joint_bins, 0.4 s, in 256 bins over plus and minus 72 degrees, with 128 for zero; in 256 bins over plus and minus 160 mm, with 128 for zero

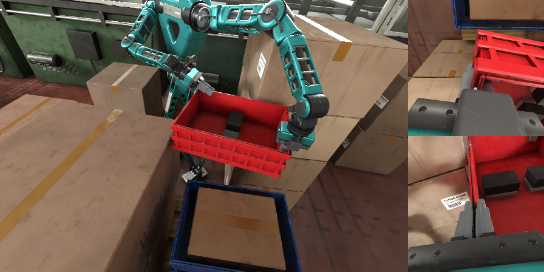R joints 54 -20 -96 83 -89 34 -40, 113 341 944, -51 75 -42, 82 57 2, 8. L joints 11 104 -73 54 143 -63 -29, 120 750 898, -10 -6 -99, 57 -82 0, 8. Torso joints 228. Camera 629 905 1349, -50 -56 -66, -79 61 7

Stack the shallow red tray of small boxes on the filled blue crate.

106 130 125 110 131 125 93 0 131 115 118 122 136 144 122 1 129
